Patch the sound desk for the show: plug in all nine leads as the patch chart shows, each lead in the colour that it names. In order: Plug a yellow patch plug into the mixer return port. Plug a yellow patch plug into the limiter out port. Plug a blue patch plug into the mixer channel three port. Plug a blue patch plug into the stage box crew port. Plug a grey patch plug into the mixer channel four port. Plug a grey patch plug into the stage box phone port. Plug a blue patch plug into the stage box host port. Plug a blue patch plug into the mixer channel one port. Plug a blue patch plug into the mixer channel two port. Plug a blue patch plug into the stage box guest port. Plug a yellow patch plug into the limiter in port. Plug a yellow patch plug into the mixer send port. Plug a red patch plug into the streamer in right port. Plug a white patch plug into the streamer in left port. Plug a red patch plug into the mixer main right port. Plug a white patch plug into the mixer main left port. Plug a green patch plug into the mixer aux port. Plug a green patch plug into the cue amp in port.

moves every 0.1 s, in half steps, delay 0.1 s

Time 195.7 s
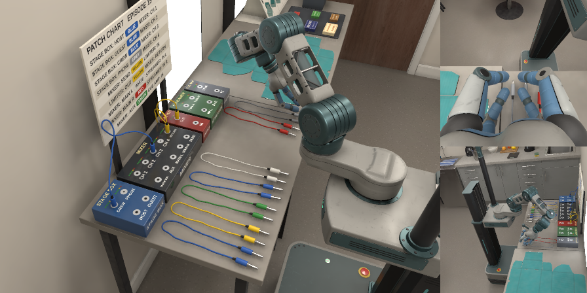C543 R575710533565572476427549452032t500474658i525500657m500526658r474500657e544626498

hold
hold
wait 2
R500502500
hold
hold
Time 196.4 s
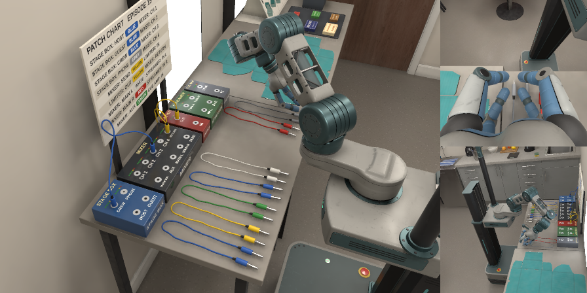C543 R575711533565572476428549451032t500474658i525500657m500526658r474500657e544627499

hold
R499500502
R499504502
R500508500
R498510499
R498510499500502500500
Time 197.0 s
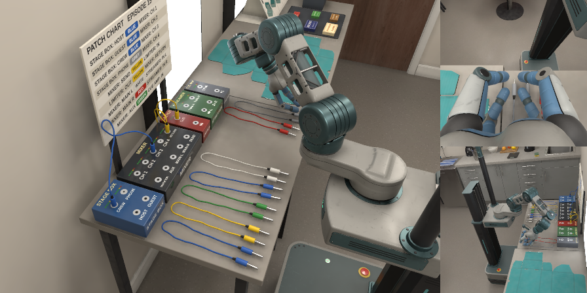C543 R575712533565572476428549451032t500474658i525500657m500526658r474500657e544628500

R499512502
R499512502
R499510502
R498510499
R500510500500502500500
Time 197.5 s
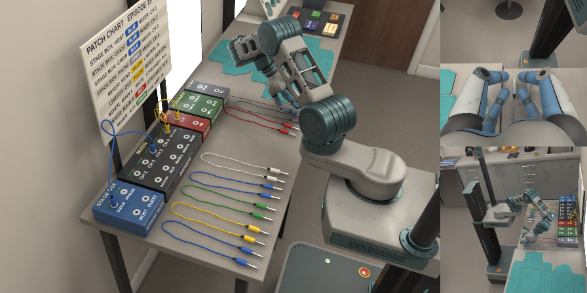C543 R575715533565572475427549452032t500474658i525500657m500526658r474500657e543630501

R500508500
R500508500
R498508499
R498508499
R499508502
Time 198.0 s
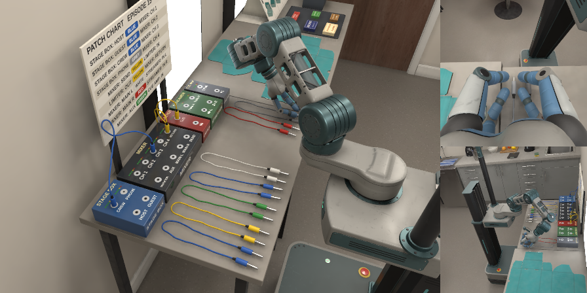C543 R574717533565572475427549453032t500474658i525500657m500526658r474500657e543631501

R502508501
R500506500
R500506500
R500506500
R500506500
